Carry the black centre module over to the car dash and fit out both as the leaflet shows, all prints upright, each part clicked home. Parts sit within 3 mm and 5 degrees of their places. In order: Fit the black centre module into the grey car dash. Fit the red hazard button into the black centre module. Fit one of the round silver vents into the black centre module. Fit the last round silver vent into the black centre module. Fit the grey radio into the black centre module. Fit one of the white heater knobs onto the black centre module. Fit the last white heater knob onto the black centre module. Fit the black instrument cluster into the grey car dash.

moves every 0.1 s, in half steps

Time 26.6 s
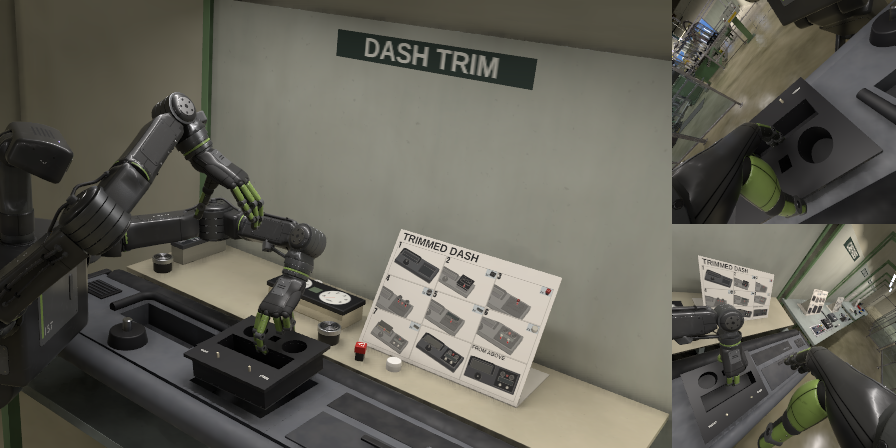C519 R459624608500600500599500487096t515488623i521606624m504606625r487607622l472604602e412607545 L485699630512599503560491579081t515501624i524405625m506405625r490457556l478458551e440656693

L496500499494502500500
L494504498492502499500
L494508498
L494506498
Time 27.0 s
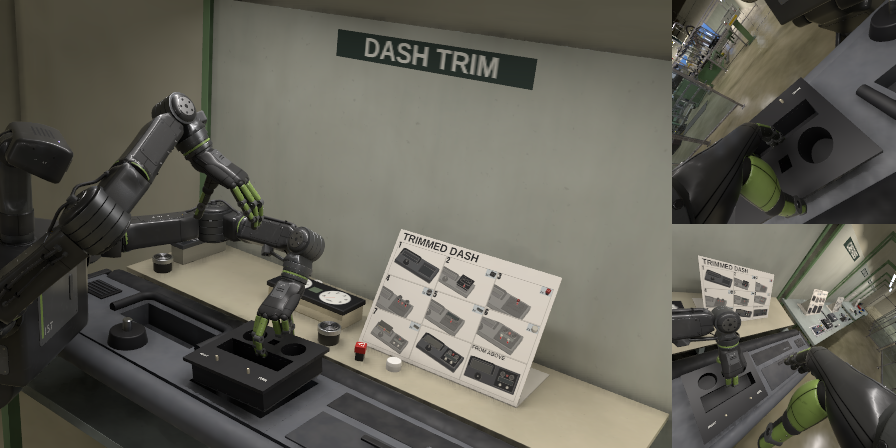C519 R459624609500600500599500487096t515488623i521606624m504606625r487607622l472604602e412607545 L485702630513599500561492579081t515501624i524405625m506405625r490457556l478458551e440658694

L490502498
L486498497e495496507
L484496496
L486494497
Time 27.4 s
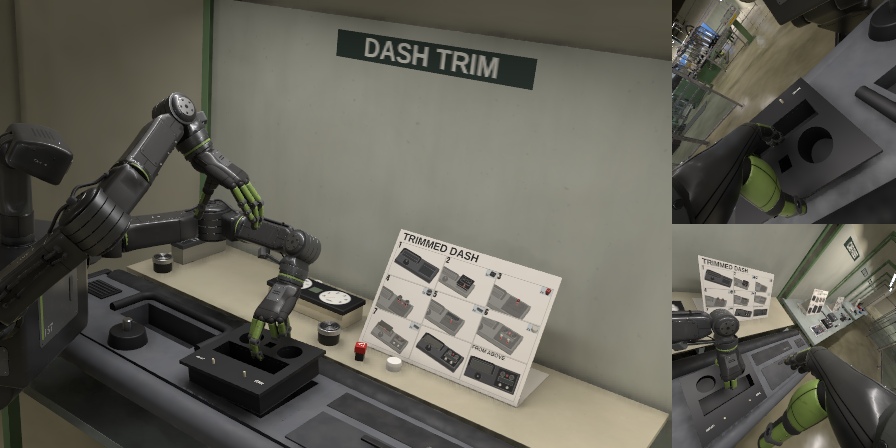C519 R459624608500600500599500487096t515488623i521606624m504606625r487607622l472604602e412608545 L482703629513599500561492579081t515501624i523405625m506405625r490457556l478458551e439657695

L490496498497500503500
L492502497496500505500
L495506496497500508500
L497508497497502508500t504459497
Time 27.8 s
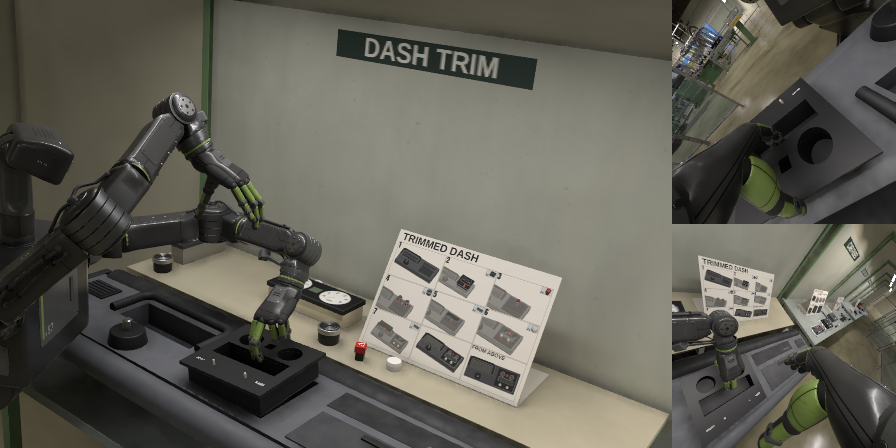C519 R459624609500600500599500487096t515488623i521606624m504606625r487607622l472604602e412608545 L483704629511599499560494580081t515502624i523406625m506406625r490457556l478458551e439658696

L497508497497502509500
L498508499497500509500
L498510499498500510500
L499510497499500508500
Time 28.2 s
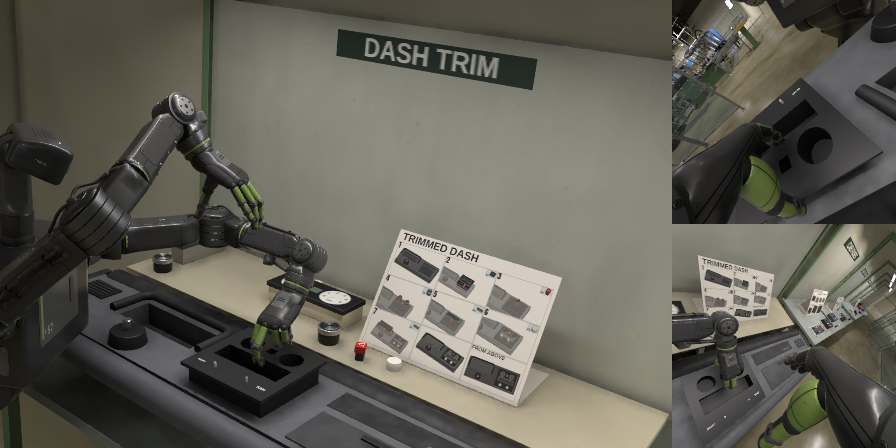C519 R459624608500600500599500487096t515488623i521606624m504606625r487607622l472604602e412608545 L484707629506600499561497580081t515502624i523406625m506406625r490457556l478458551e440660693

L501510498497502508500
L502508501497502508500
L500502500
hold
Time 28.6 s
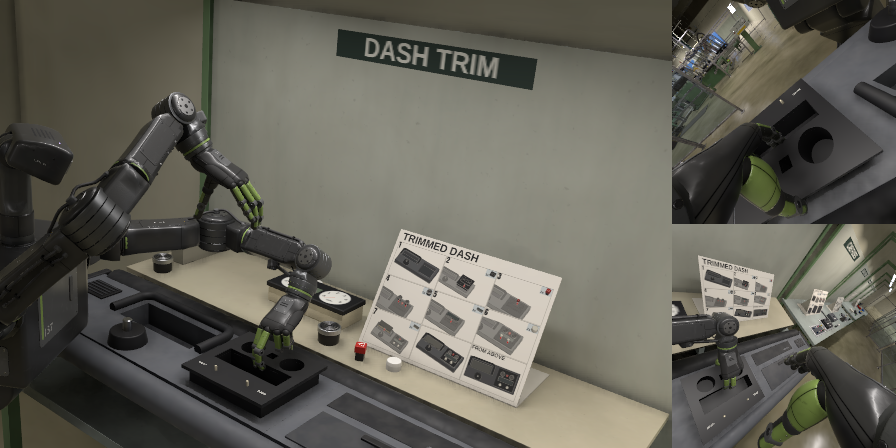C519 R459624608500600500599500487096t515488623i521606624m504606625r487607622l472604602e412608545 L484710630503600499561499579081t516502624i523406625m506406625r490457556l478458551e441662691

hold
L497502497
L497512497
L496518499
L498518499
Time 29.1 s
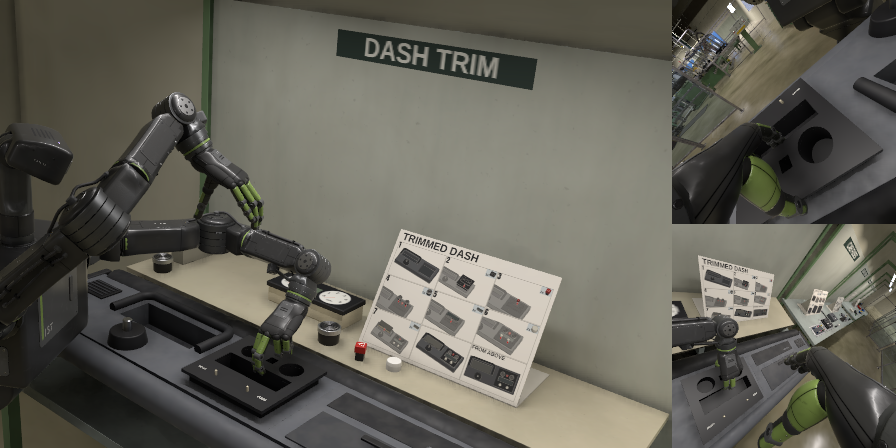C519 R459624608500600500599500487096t515488623i521606624m504606625r487607622l472604602e412608545 L484713629503600499561499579081t516502624i523406625m506406626r490457556l478458551e441664691

L496514499497500503500
L496510499500500500500t501469500i499517501m499514499
Lt500490501i500506501m500505500
Lt500501500i500499500m500499500
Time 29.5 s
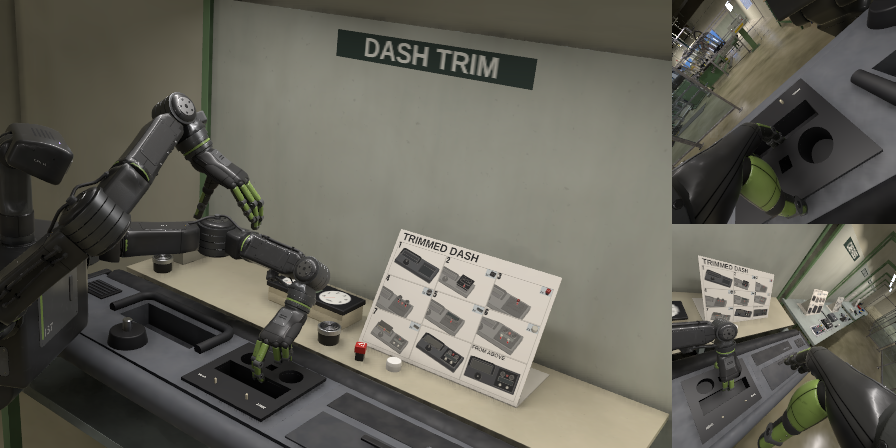C519 R459624608500600500599500487096t515488623i521606624m504606625r487607622l472604602e412608545 L484717629503600500561498579082t516503624i524405626m506405626r490457556l478458551e441665691

L497494501t500503500i500497500m500497500
Lt500504500i500495500m500495500
Lt500505500i500494500m500493500r500500503l501502503
Lt499503500m500495500r500501504l500501503
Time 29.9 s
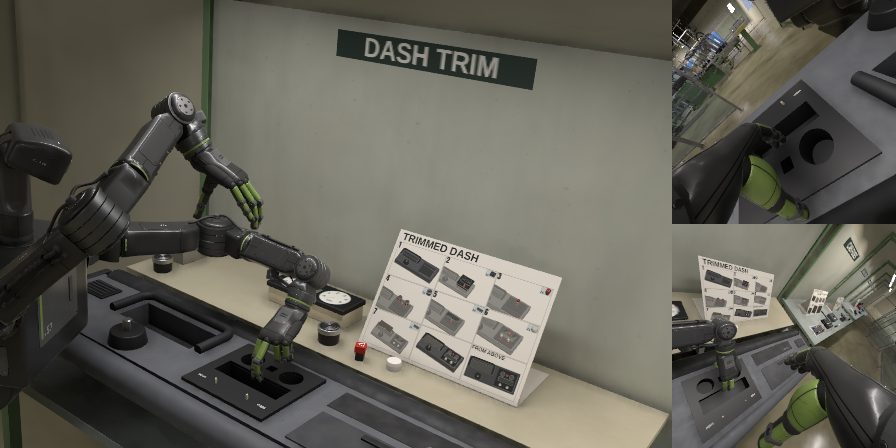C519 R458624608500600500599500487096t515488623i521606624m504606625r487607622l472604602e412608545 L484716630503600499561499579094t516508624i524399626m506400626r490457557l478458552e441665691

Lr500502507l500501504
hold
L498496499r500499503l501502504
L498492499r500500502
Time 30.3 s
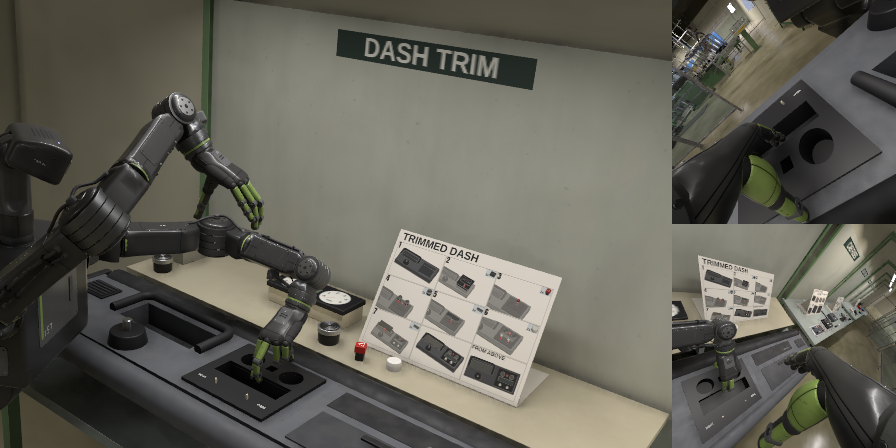C519 R459624608500600500599500487096t515488623i521606624m504606625r487607622l472604602e412608545 L484716630503600499561500579096t515509624i524398625m506397626r490459563l478460556e441665691

L499480497r500500502l501501503
L496470494t500494500i500503500m500504499r500501502e501482498
L485472482
L474482467501500503500t500490500i500508500m500509500
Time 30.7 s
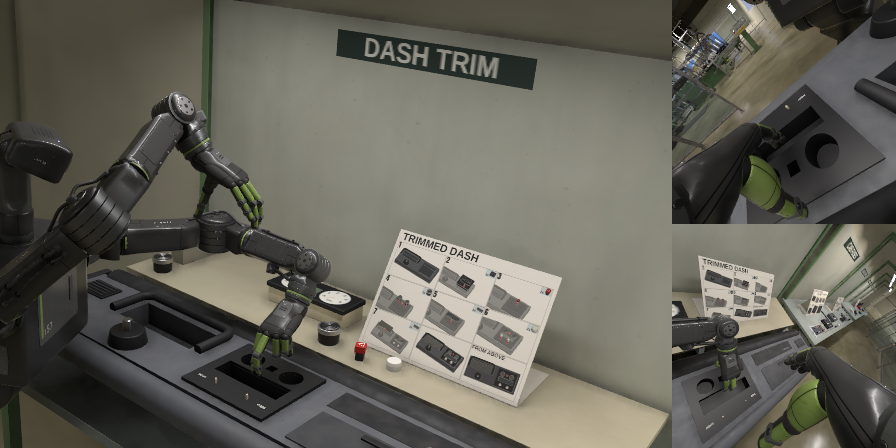C519 R458624609500600500599500487096t515488623i521606624m504606625r487607622l472604602e412607545 L483712628503600498561500579088t515504624i524401626m506400625r490459566l479461559e441663691

L463490455t500495500i500511500
L459492449501500503500t500490500i500511500m500510500
L461496456t500494500i500510500m500511500
L468500465502500501500t500495500i500503500m500505500
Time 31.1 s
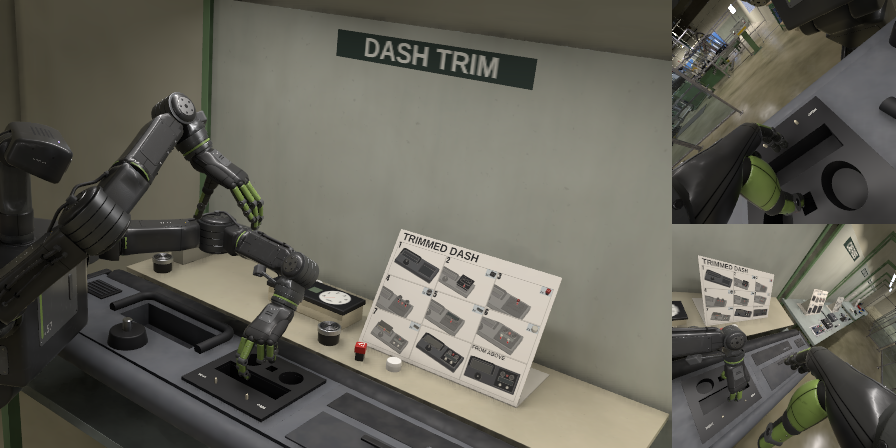C519 R458624608500600500599500487096t515488623i521606624m504606625r487607622l472604602e412607545 L476711619501600500561500579069t515495624i524412626m506410625r490460566l479461559e442663689

L482506480t500496500i500503500m500504500e502500494
L493512491t500491500i500503500m500503500r500500499e501500496
L499512497t500497500i500502500m500502500r500501500
L498510499t500490499i500505499m500506499r500500499l500500499
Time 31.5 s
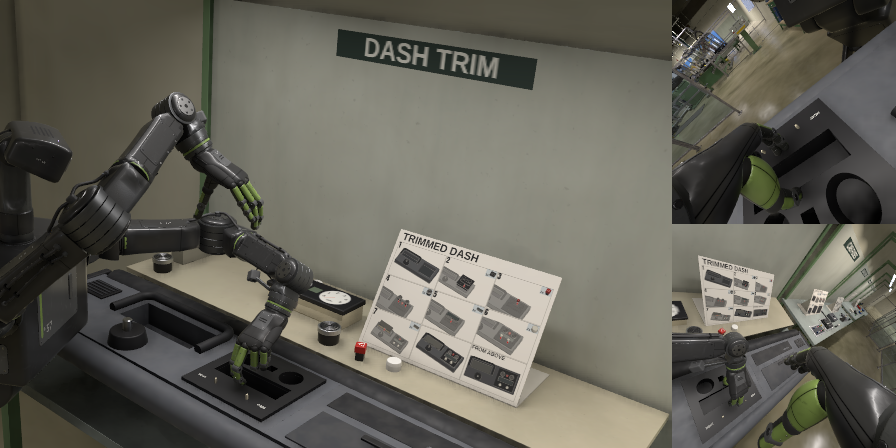C519 R458624608500600500599500487096t515488623i521606624m504606625r487607622l472604602e412607545 L473713616500600500561499579055t515487624i523417626m506417625r490460565l479461559e442663688

L498508499t500502500i500499500m501500500r500500501l500500501
L498506499m500499500l500500501
L499504497i500497500
Lt500504500i500497500
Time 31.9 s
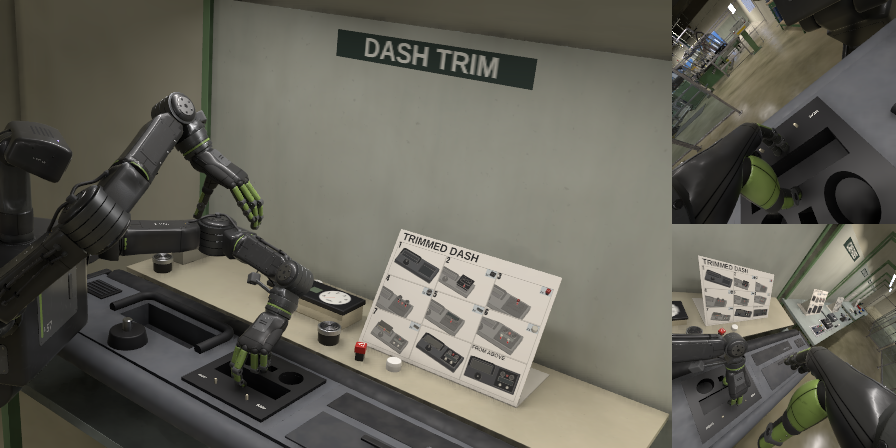C519 R458624609500600500599500487096t515488623i521606624m504606625r487607622l472604602e412607545 L473714616500600500561500579054t515488624i524419625m506417625r490460566l478461560e442664688

hold
L498504499i500496500
hold
Lt500499500i500495500m500499501
hold
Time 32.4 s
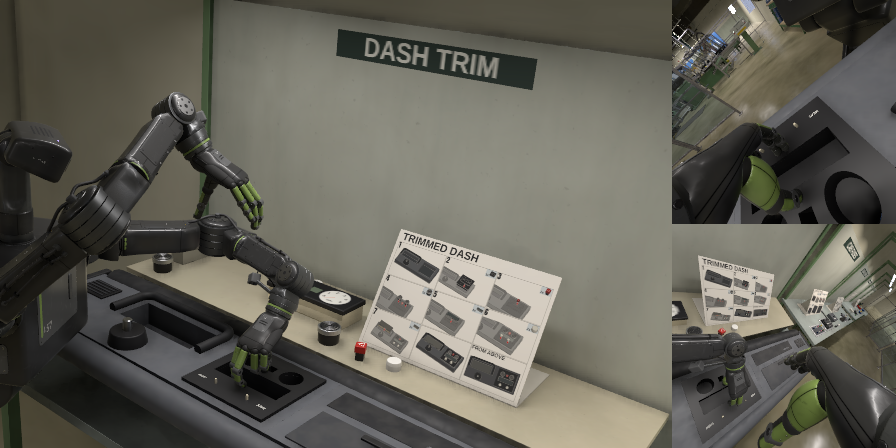C519 R458624608500600500599500487096t515488623i521606624m504606625r487607622l472604602e412607545 L473714616500600500561500579057t515490624i523418625m506417625r490460566l478461560e442664688

hold
L497498497
L499488497502498501500m500498501
L504466501502494501500i500501500
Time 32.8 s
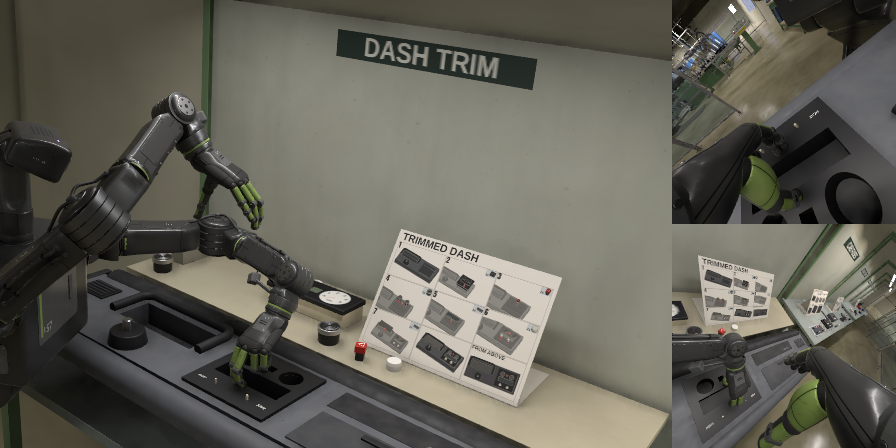C519 R459624608500600500599500487096t515488623i521606624m504606625r487607622l472604602e412607545 L473714616500600500561500579059t515489624i524414625m506416626r490460566l478461560e442664688

L511448506500488500500i500501500m500500499
L520452514500478500500i500503500m500501499
L530464522500470500500i500501500
L535480526501464498500t500495500i500502500m500502500r500500499l500500499e490486522
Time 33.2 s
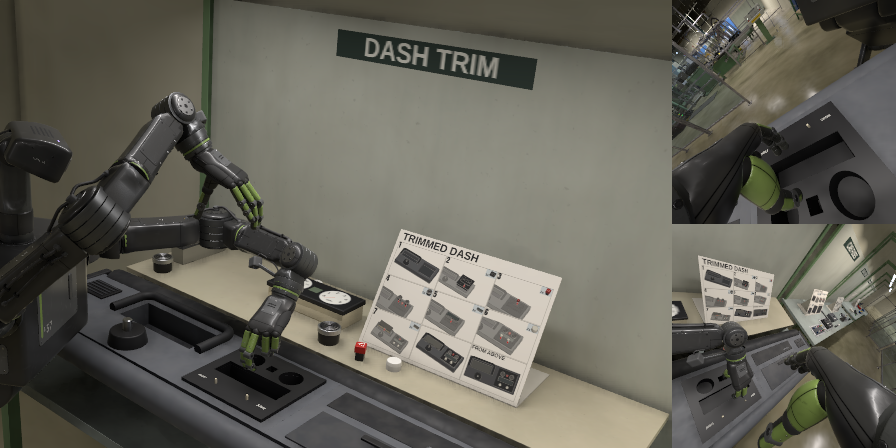C519 R458624608500600500599500487096t515488623i521606624m504606625r487607622l472604602e412607545 L478705619500600500548500588058t515489624i524416625m506417625r490460566l478461560e441660691

L536490528501464498500t500499500i500501500m500500501e490488522
L535494526500464500500t500495500i500503500m500502500e491492518
L533498525500464500500t499500500i500501500m500501500l501500500
L533498525500464500500t500501500i500501500r500500501
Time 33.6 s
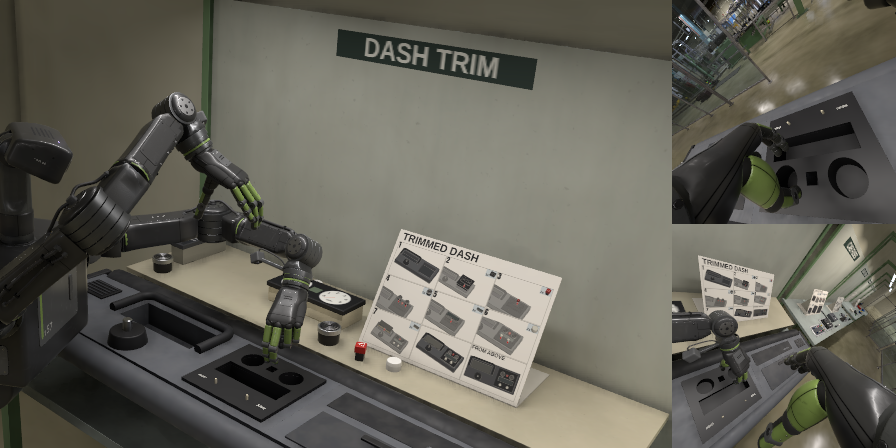C519 R459624608500600500599500487096t515488623i521606624m504606625r487607622l472604602e412608545 L487704625500600500522500597052t515485624i524418625m506418625r490460565l478461559e439658696

L535496526500464500500i500501500m500501500
L533498525501464498500t500501500
L533498525501464498500t500499500
L533498525501464498500t500499500i500501500
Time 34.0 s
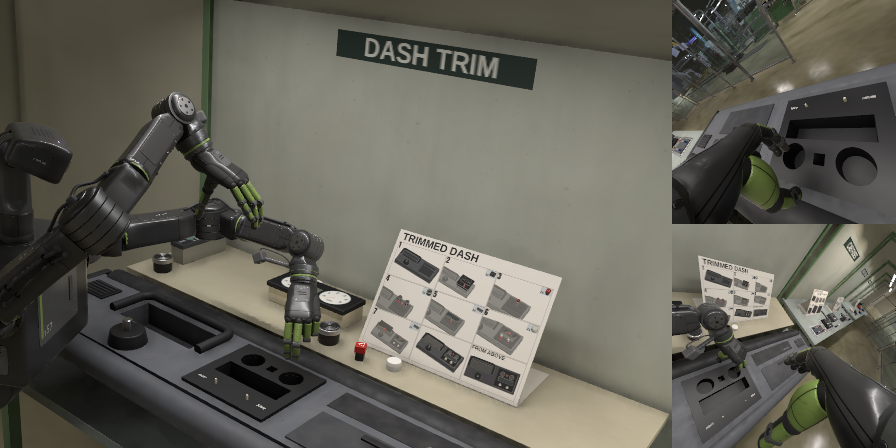C519 R458624609500600500599500487096t515488623i521606624m504606625r487607622l472604602e412607545 L495704631500600500495500600053t515487624i523419625m506419625r490460566l479461559e437658700

L533498525500464500500m500501500
L534498523500464500500e495490507
L536496524501464498500t500499500
L535496526501464498500i500501500m500501500
